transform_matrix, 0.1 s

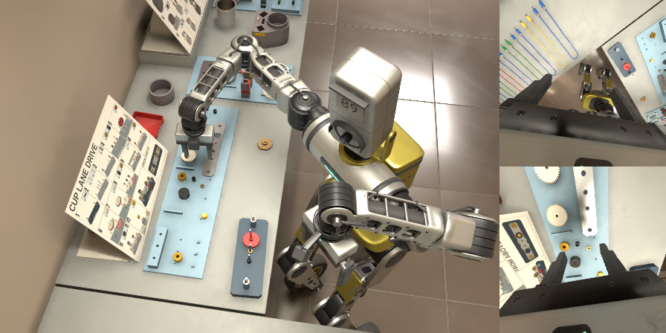R 321 -387 124, 0 0 -100, -81 59 0, 62. L 331 231 474, 0 0 -100, 0 -100 0, 110. Base. Camera 714 584 1482, -30 -50 -81, -85 52 -1
right matrix: -0.585 -0.811 -0.003 0.321 -0.811 0.585 0.002 -0.387 0.000 0.004 -1.000 0.124; gripper: 0.062
left matrix: 1.000 0.000 0.000 0.331 0.000 -1.000 -0.001 0.231 0.000 0.001 -1.000 0.474; gripper: 0.110
base: 0.000 0.000 0.000

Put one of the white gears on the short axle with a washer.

right matrix: -0.584 -0.811 -0.002 0.323 -0.811 0.584 -0.003 -0.434 0.004 0.000 -1.000 0.114
left matrix: 1.000 0.000 0.000 0.331 0.000 -1.000 0.000 0.231 0.000 0.000 -1.000 0.474
